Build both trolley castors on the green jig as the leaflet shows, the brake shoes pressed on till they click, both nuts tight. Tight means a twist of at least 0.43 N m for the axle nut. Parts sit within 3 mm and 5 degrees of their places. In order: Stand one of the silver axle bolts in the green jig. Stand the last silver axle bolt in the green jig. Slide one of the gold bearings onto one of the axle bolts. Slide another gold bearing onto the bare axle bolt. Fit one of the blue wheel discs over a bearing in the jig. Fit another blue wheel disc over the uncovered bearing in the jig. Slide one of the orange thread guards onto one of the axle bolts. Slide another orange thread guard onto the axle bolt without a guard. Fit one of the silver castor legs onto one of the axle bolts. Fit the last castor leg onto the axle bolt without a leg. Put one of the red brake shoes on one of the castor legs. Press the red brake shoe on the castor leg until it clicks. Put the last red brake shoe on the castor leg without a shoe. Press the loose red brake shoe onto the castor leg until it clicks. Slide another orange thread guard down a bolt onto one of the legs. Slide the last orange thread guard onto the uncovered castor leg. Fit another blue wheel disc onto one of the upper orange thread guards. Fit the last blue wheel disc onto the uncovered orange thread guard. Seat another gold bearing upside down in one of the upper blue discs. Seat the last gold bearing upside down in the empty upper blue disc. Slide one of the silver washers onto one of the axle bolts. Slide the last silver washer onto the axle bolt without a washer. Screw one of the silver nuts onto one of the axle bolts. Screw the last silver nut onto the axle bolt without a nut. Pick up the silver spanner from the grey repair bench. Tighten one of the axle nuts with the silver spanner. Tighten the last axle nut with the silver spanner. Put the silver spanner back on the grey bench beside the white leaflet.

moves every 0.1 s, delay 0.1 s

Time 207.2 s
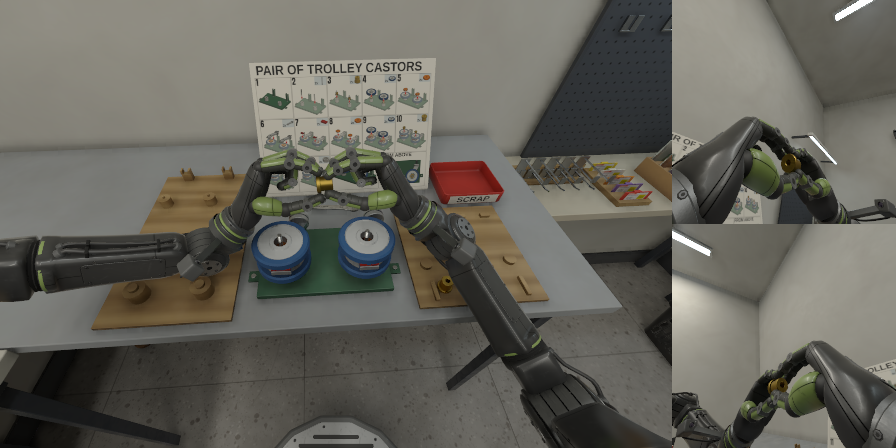C548 R498568336400500494497414550014t516531625i524559626m506560625r490543556l478542551e580619270 L490568338600494506508587451025t515479625i524438626m506439626r490460566l479461560e386565291 E500548

Li500499500m500506500
Lt500495499i500502499m500502499
Lt500490499i499505499m500503498r500500498l500500498
Rt499510498m500499500 Lt501487497i499507498m499505496r500500497
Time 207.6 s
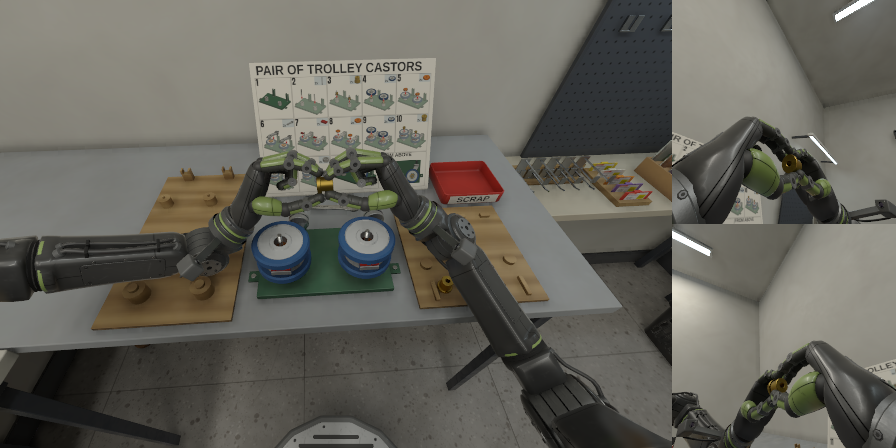C548 R498568336400500494497414550014t517530625i524559625m506560625r490543556l478542551e580619270 L490568338600494506508587451023t515478624i524439625m506441626r490460566l479461559e386565291 E500548

Lm499506497r500500497l500500497
Lt501488498i499508498m500507497r500500497
Lr500500497l501499498
Lr500500497l501499498
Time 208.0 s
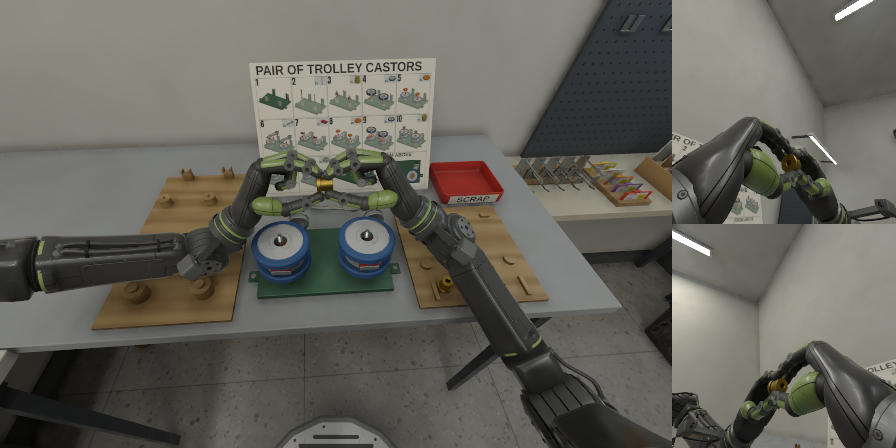C548 R498568336400500494497414550014t516530625i524559625m506560625r490543556l478542551e580619270 L490568338600494506508587451021t515476624i524440626m506441625r490460562l479461556e386565291 E500548

Lr500500497l500499498
Rt500507498i499496498
Rt500502500i500499500m500499500 Lr500499497l500500498
Rt500499500i500501500m500501500
Rt500497500i500503500m500504500 Lm499506498l500499498
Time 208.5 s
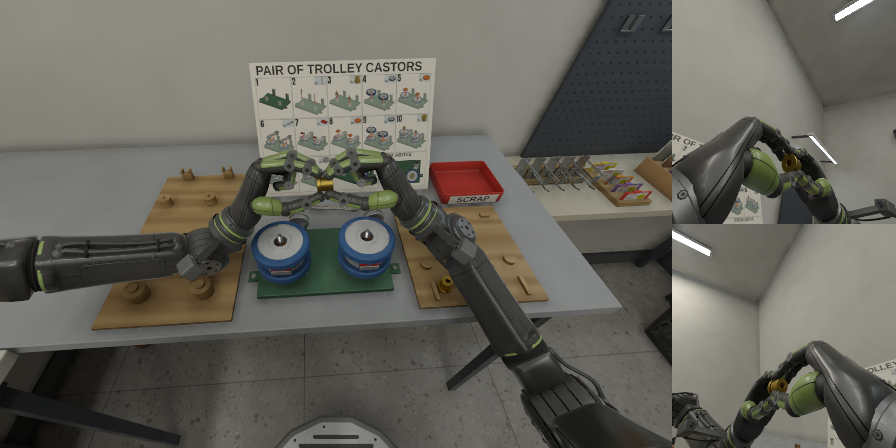C548 R498568336400500493497414550015t516530625i524559625m506560625r490543556l478542551e580619270 L490568338600494506508587451021t515476625i524440626m507442625r490460558l479459553e386565291 E500548

Rt500495500i500505500m500506500
Rt500490499i500512500m500511500r500498503l500498504 Lt502487497r499499499l500499499
Rt499490499r500497504l500499503
Rt499491499m500505500r500500505l501498506
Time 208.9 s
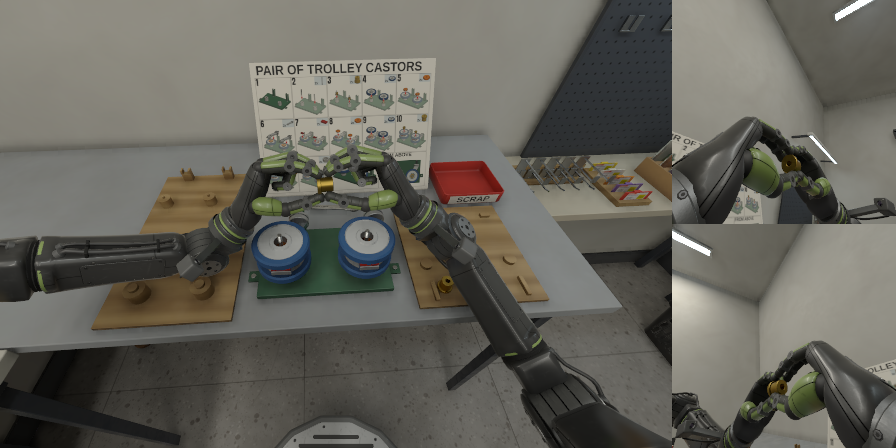C548 R498568336400500494497414550026t516525625i524566625m506567625r490542557l478541552e580619270 L490568337600494506508587451020t515477625i524441626m506442625r490459557l478458552e386565291 E500548

Rr500500503l501500503 Lt502487497i499506498m500504499r500498499
Rt499493501l500500503 Lt502488497i499505498m500502499
R501500499r500500502l500500502 Lt502489498i499504498r500499500
R509500499r500500502 Lt502488498m500502499
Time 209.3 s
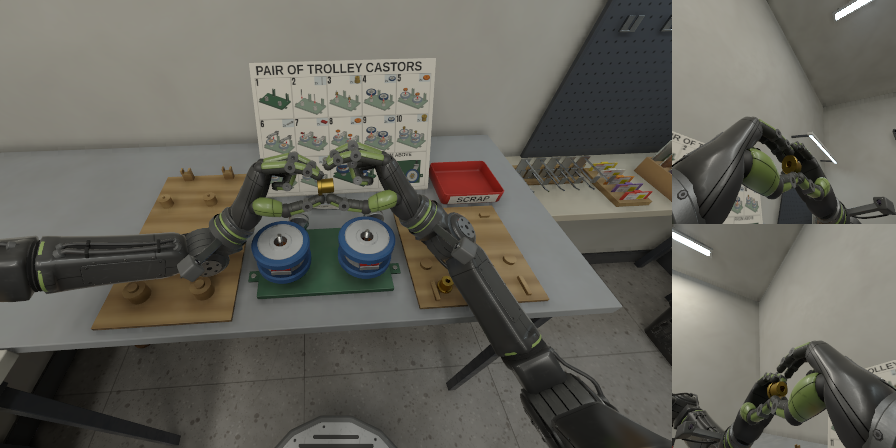C548 R498568336400500494497414550035t516521623i524572625m506572625r490541562l478540557e580619270 L491568337600494506508587451021t515478624i524442625m506443625r490457556l478458551e386565291 E500548

R518500500t499494501r500500502 Lt502488498i499503499m500501500
R521499500t499500500r500500502l501500501e502502493 Li499504499
R519499500t500505500e500502495 Li499505499m500503499
R511499500e501501498 Li499506498
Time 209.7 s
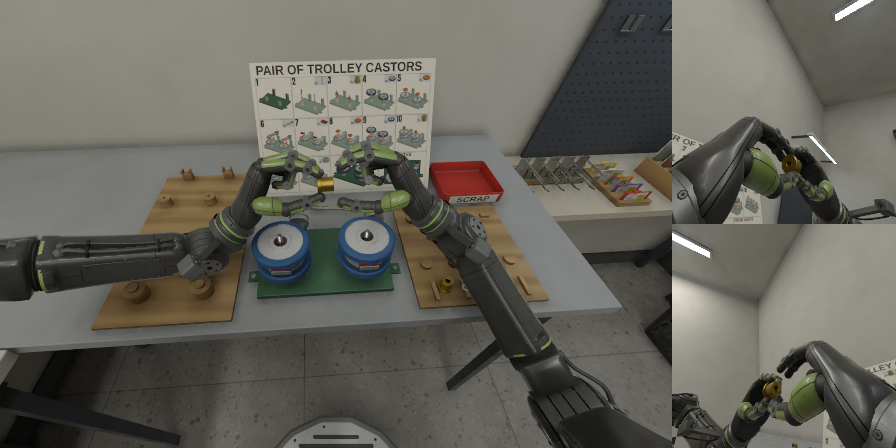C548 R503568337400500494497414550041t515516624i524572625m506572625r490541564l479540559e582619268 L491568337600494506508587451021t515477624i524440625m506442626r490457556l478458551e386565291 E500548

Rr500499501l500499501e501500500
Rt500502500
hold
R502500498t500499500i500501500m500501500 L501499499500500501500
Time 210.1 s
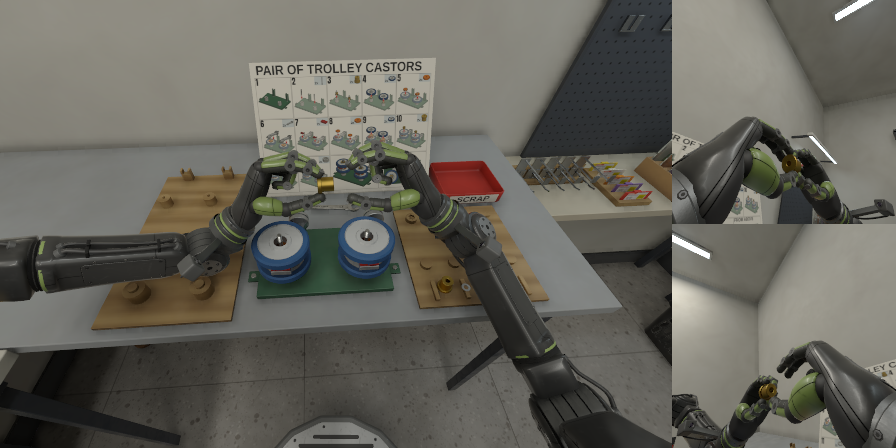C548 R506568337400500494497414550036t515521624i524572625m506572625r490540566l479539560e582619267 L491568338600494506508587451021t515477624i524441625m506442626r490457556l478458551e386565291 E500548

R509503497501499494500t500499500 L503500498500501507500
R518507495501499487500 L507501498500502515500e494480498
R529512493502498479500 L513502497500503526500e492467497
R537517491503497473500 L518503496500503534500e494460498
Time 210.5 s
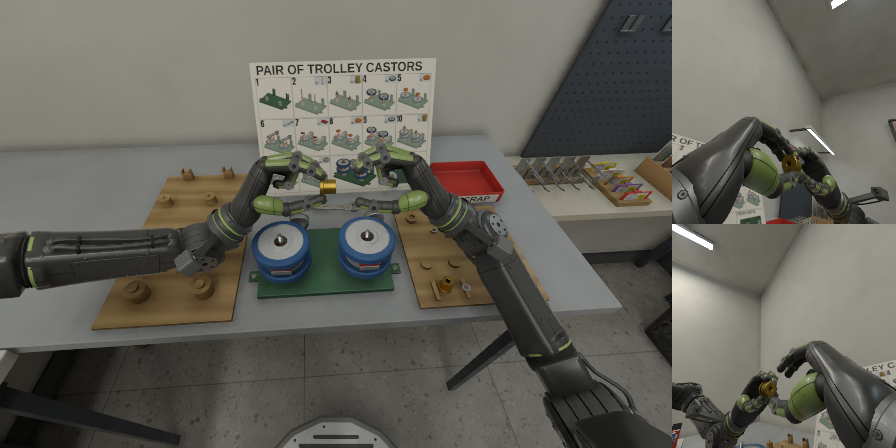C548 R510570336401509493488414550037t515521624i524573625m506573625r490540566l479539560e589616267 L492569337600505505498587451021t515477624i524441625m506442626r490457556l478458551e385561291 E500548

R541518490504496470500 L519504495500503538500e500455500
R540519490504496469500e547454495 L520504495500504539500e510445506
R539519490504497469500 L520505495501504539500t501490498e526431512
R538518490504497470500 L520506496501504538500e542418512
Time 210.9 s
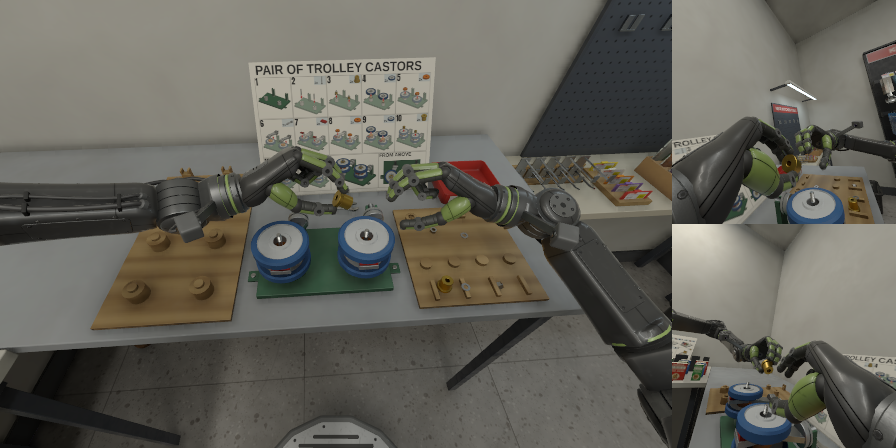C548 R526580332414550489451425544037t515520624i524573625m506573625r490540566l479539560e610599265 L499573336583555499451573452021t515477624i524441625m506442626r490457556l478458551e385542292 E500548

R535518490504497471500 L519507496502503537500e559412506
R533517490505497473500 L519506497503503535500e577411497
R533517490505497473500 L518505496503503534500e593418486
R533519490505497472500 L518506496503503533500e603433475
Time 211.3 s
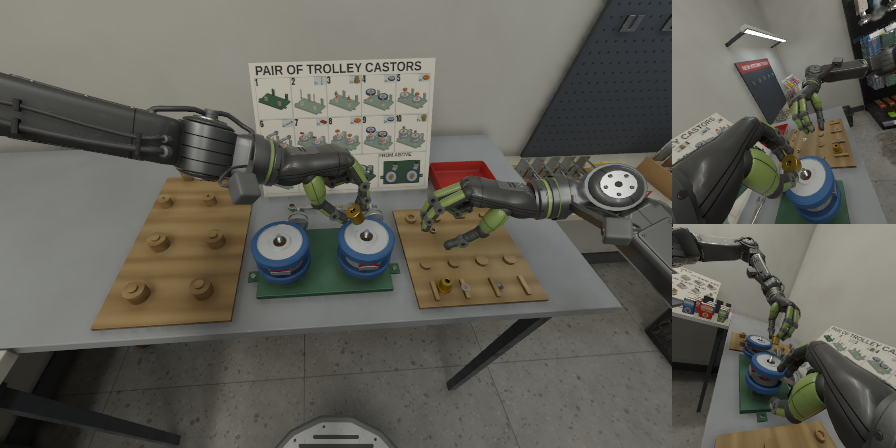C548 R543590328443582490422450537037t515520624i524573625m506573625r490540566l479539560e622583262 L506577334543590498418538457021t515477624i524441625m506442626r490457556l478458551e409506294 E500548

R533519490506497471500 L514506496502501528500t501489498i499507498e588458475
R533519489506497471500 L509505497502501521500t501490498i499506498e559481482
R526516491505497476500 L504503498501501512500e530494491
R517511494504498483500 L500502498e511500499
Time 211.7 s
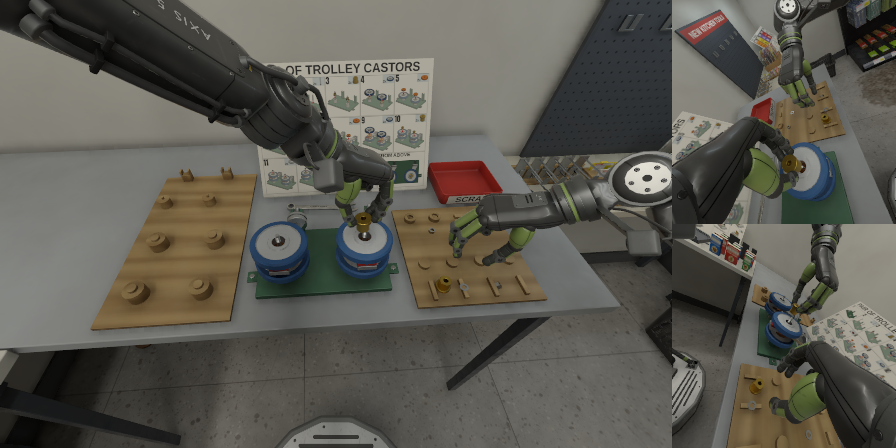C548 R559600324482598496406484530037t515520624i524573625m506573625r490540566l479539560e626572259 L511581334503600502408503460021t515477624i524441625m506442626r490457556l478458551e443487285 E500548

R509505496502499490500 L499501499e501501502
R503501498 L499501499e499502503
R500500499500500499500 L500501499e500502502
Le500501501
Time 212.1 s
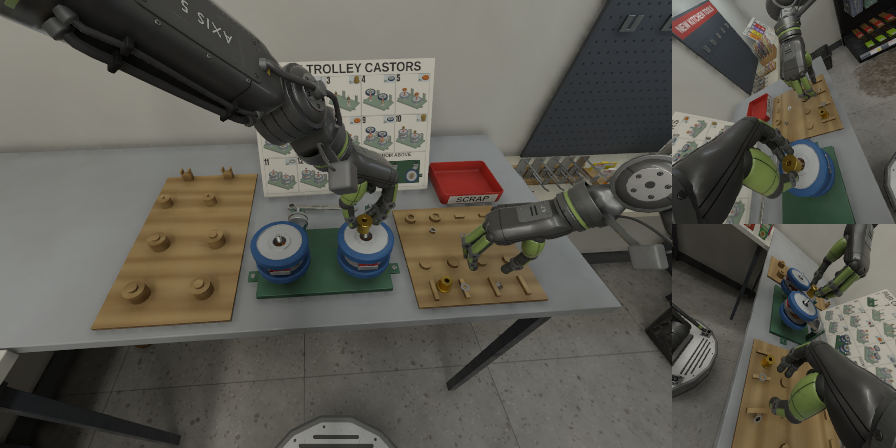C548 R565603323499600499404500528037t515520624i524573625m506573625r490540566l479539560e628569257 L511582334500600501408500460021t515477624i524441625m506442626r490457556l478458551e446487285 E500548

hold
L499499498
hold
L499499499
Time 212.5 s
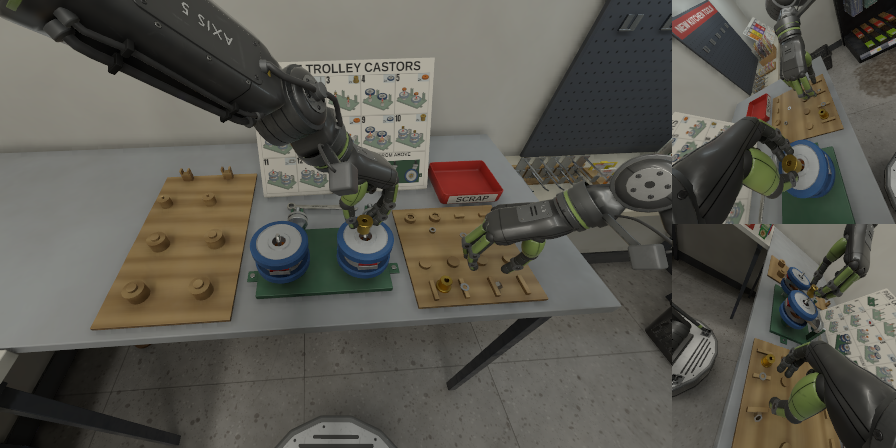C548 R565603323500600499404500528037t515520624i524573625m506573625r490540566l479539560e627569257 L511582334500600501408500460021t515477624i524441625m506442626r490457556l478458551e445487286 E500548

hold
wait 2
R497498499
hold
R498499499
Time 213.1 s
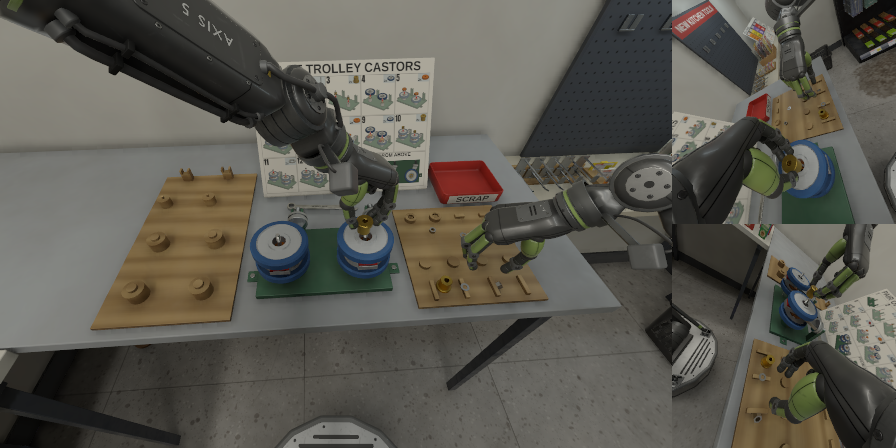C548 R565603323499600499404500528037t515520624i524573625m506573625r490540566l479539560e627570257 L511582334500600501408500460021t515477624i524441625m506442626r490457556l478458551e445487286 E500548

hold
hold
L499499500499500500500
L500499501497500499500
L500499502496500498500e495506508
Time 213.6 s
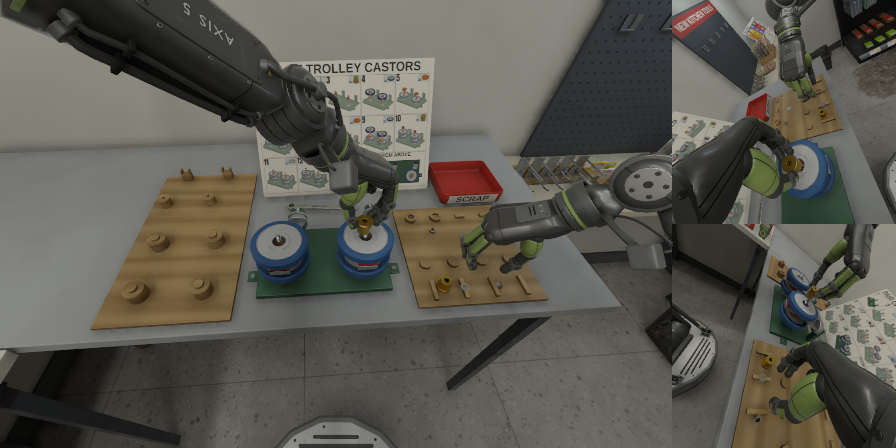C548 R565603323499600499404500528037t515520624i524573625m506573625r490540566l479539560e627570258 L512582334500600500408500460021t515477624i524441625m506442626r490457556l478458551e445487286 E500548

L500500502496500498500
L500499502496499499500e495506508
L500499500496499499500
L500500500498500499500
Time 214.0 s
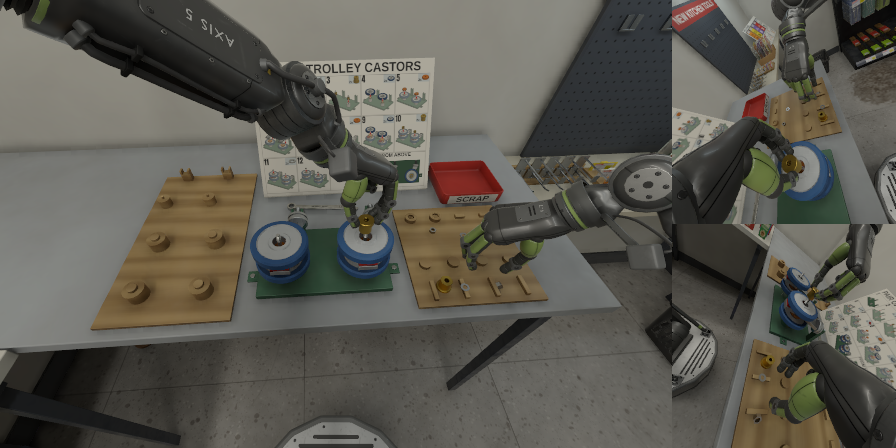C548 R565603323499600499404500528037t515520624i524573625m506573625r490540566l479539560e627570257 L512582335502600494408499460021t515477624i524441625m506442626r490457556l478458551e443490289 E500548

L500502499
L500501499e498503504
L500500500e497503504
L498500499e497503503
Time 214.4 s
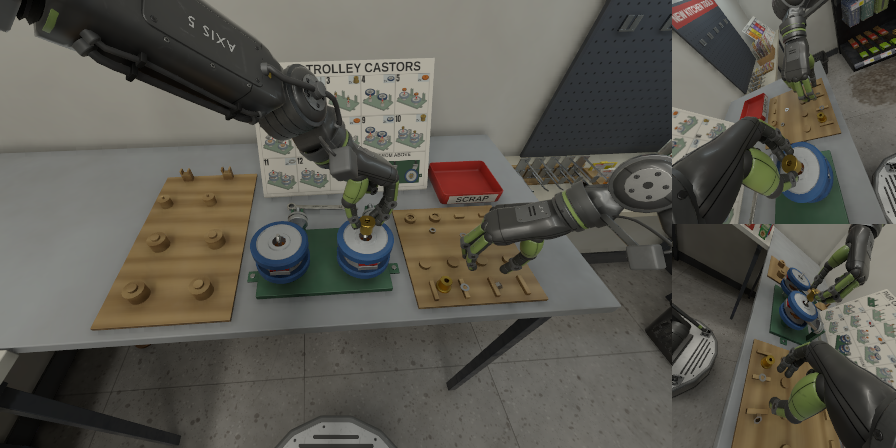C548 R565603323499600499404500528037t515520624i524573625m506573625r490540566l479539560e627570257 L513583335502600492408499460021t515477624i524441625m506442626r490457556l478458551e442491291 E500548

L497500497e497502501
L498500498e498502502
L500500500e499503503
L500501500e499503504
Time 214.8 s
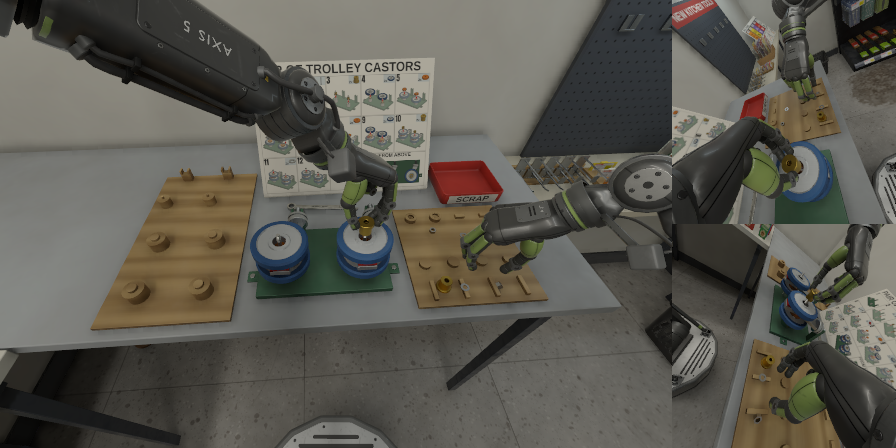C548 R565603323499600499404500528037t515520624i524573625m506573625r490540566l479539560e627570257 L512584335503600493408499460021t515477624i524441625m506442626r490457556l478458551e440492292 E500548

L499502499e499503503
Le499501501
L498500498
hold
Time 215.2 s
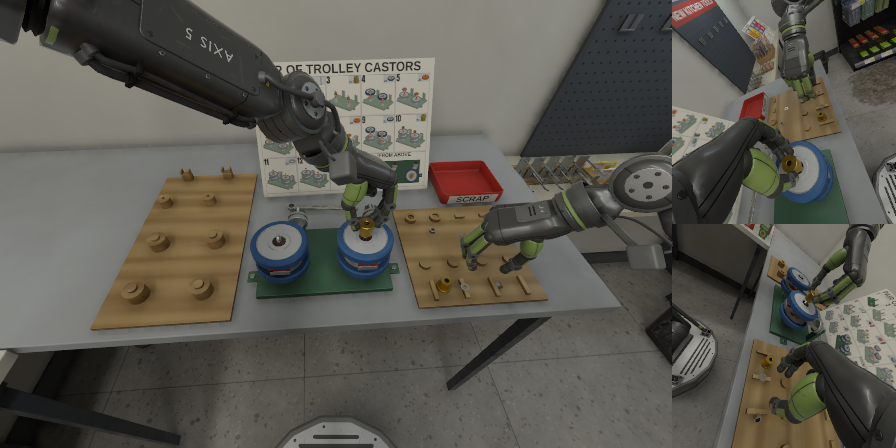C548 R565603323499600499404500528037t515520624i524573625m506573625r490540566l479539560e627570257 L512585335503600492408499460021t515477624i524441625m506442626r490457556l478458551e440493293 E500548

hold
hold
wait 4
L499503499
L499507499
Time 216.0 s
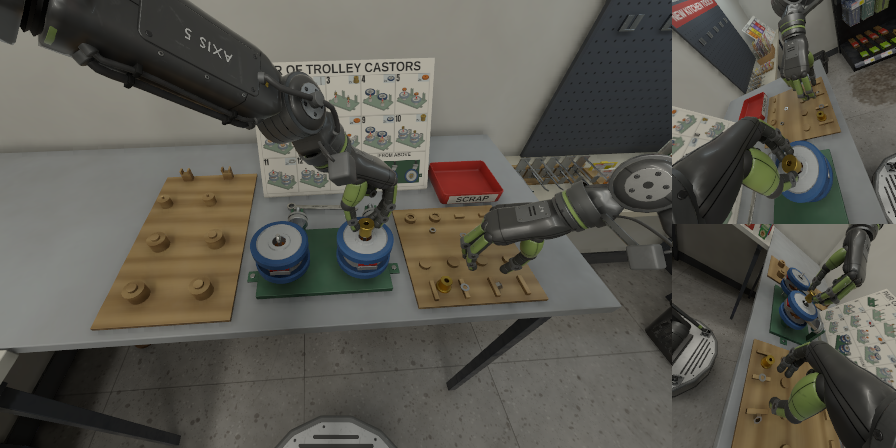C548 R565603323499600499404500528037t515520624i524573625m506573625r490540566l479539560e627570257 L512585335503600492408499460021t515477624i524441625m506442626r490457556l478458551e440493293 E500548

L500506499
L500503500
hold
L498500500
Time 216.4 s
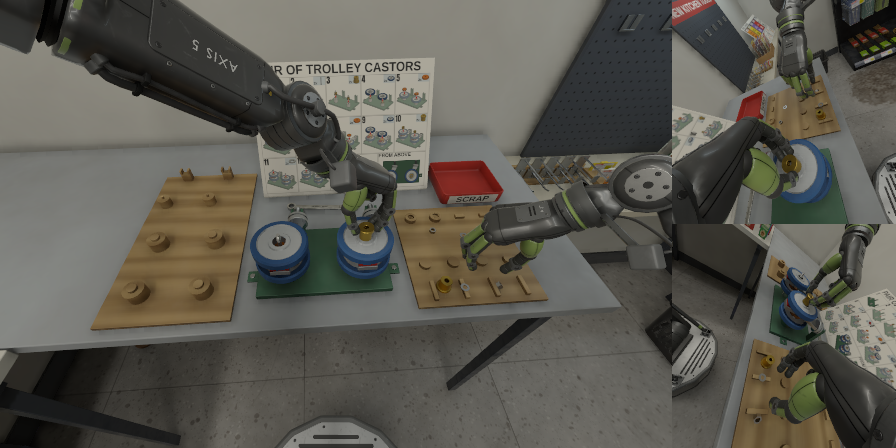C548 R565603323499600499404500528037t515520624i524573625m506573625r490540566l479539560e627570257 L513587335503600492408499460021t515477624i524441625m506442626r490457556l478458551e440495294 E500548

L497500499
L497500498
L499500497
L500501498
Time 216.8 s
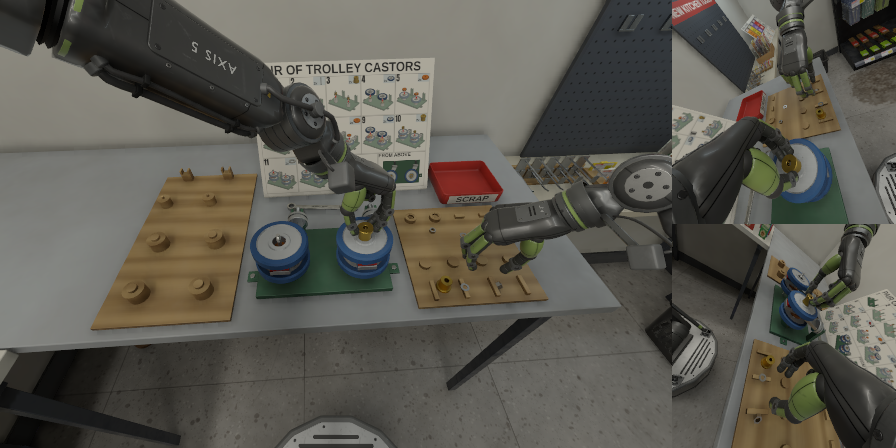C548 R565603323499600499404500528037t515520624i524573625m506573625r490540566l479539560e627570257 L512588335503600493408499460021t515477624i524440625m506442626r490457556l478458551e440495295 E500548

L500501499
L500502500
L499505499t501489498i498508498
L498508498t500491498i499506498
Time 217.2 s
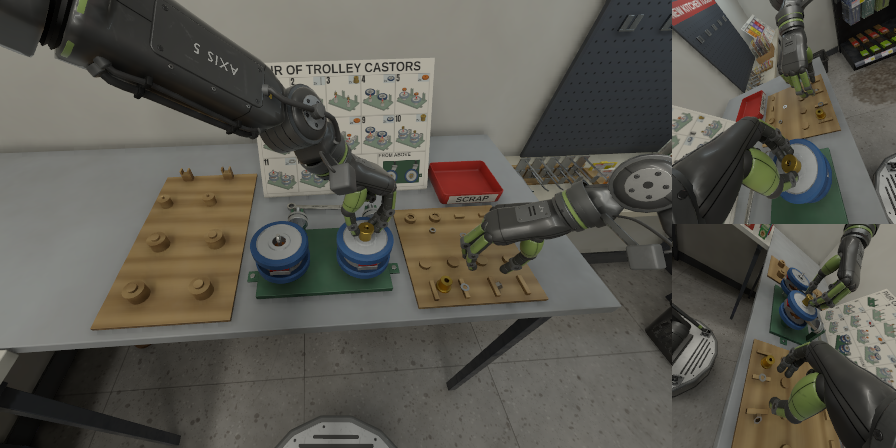C548 R565603323499600499404500528037t515520624i524573625m506573625r490540566l479539560e627570257 L513588335503600493408499460021t515477624i524441625m506442626r490457556l478458551e440495295 E500548

L498504498t500497499i500502499m500501499
Lt500501500i500499500m500499500
L498500498t500503500i500496500m500496500
Lt500505500i500495500m500494501
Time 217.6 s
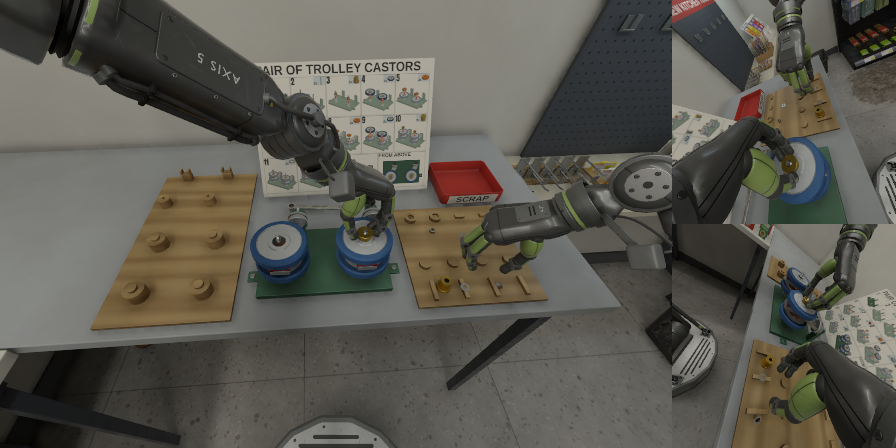C548 R565603323499600499404500528037t515520624i524573625m506573625r490540566l479539560e627570257 L512590335503600493408499460023t515478624i524440625m506441625r490457556l478458551e440496296 E500548

Lt500509500i500486500m500484500r500502503l501502502
Lt500503500i500488500m500481500r500503504l500501503
Lt500498500i499493500m500482500r500502507l500502506
Lt500496500m500489500
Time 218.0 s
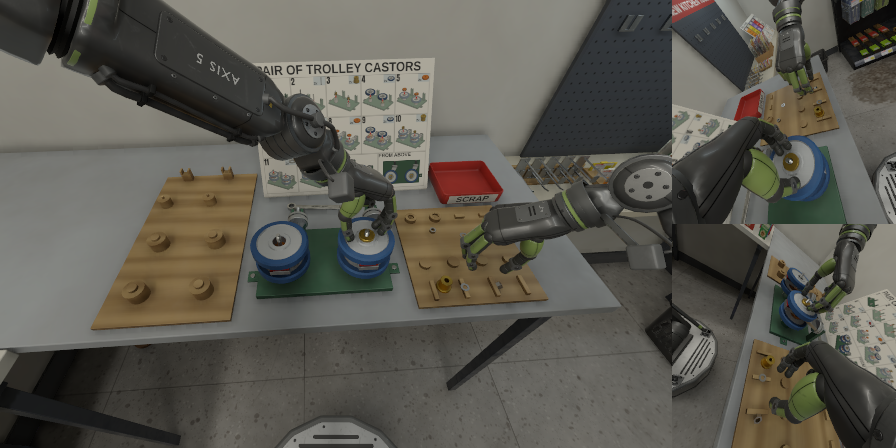C548 R565603323499600499404500528037t515520624i524573625m506573625r490540566l479539560e627570257 L512590335503600493408499460043t515485624i524427626m506428625r490459559l478460553e440496296 E500548

Lt500496500m500495500r500501503l500500503
Lt500494500i500502500m500501500r500500503l501500502
Lt501491499i500504499m500506500r500499500l501500500
Lt501488498i500506499m500508500r500500497l501499498
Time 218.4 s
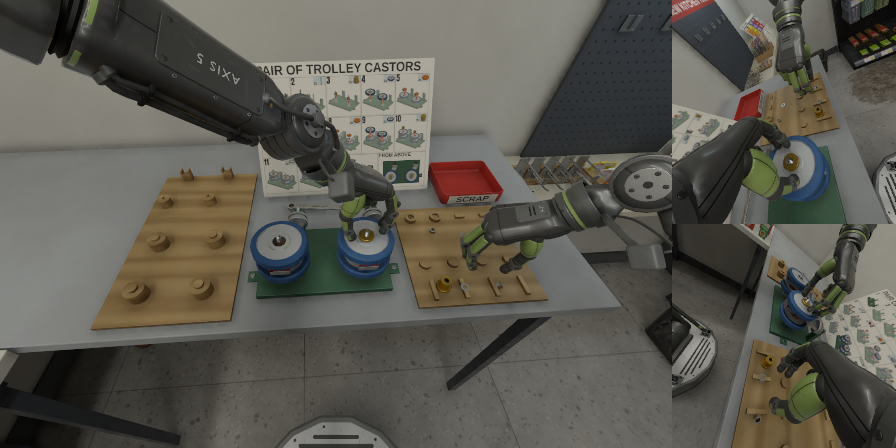C548 R565603323499600499404500528037t515520624i524573625m506573625r490540566l479539560e627570257 L512590335502600492408499460043t515480624i523426626m506418625r490460564l478461558e440496296 E500548

Lt500504500i500498500m500506501r500500501l500500501
Lm500504501
Lt499508501r500500502
Lr500500501
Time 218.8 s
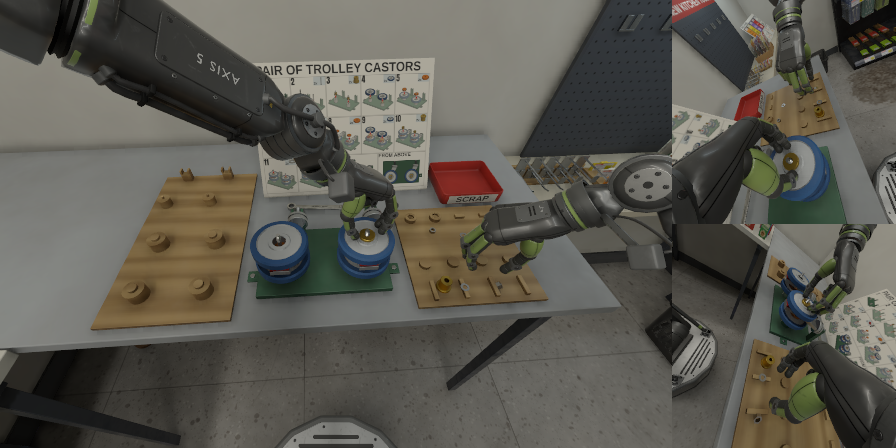C548 R565603323499600499404500528037t515520624i524573625m506573625r490540566l479539560e627570257 L512590335503600493408499460036t515478624i524427625m506426625r490460565l479461559e440496296 E500548

Lt500501500
hold
R498499499500501500500 L499498499
R494501499500508500500 L498490499m500499500
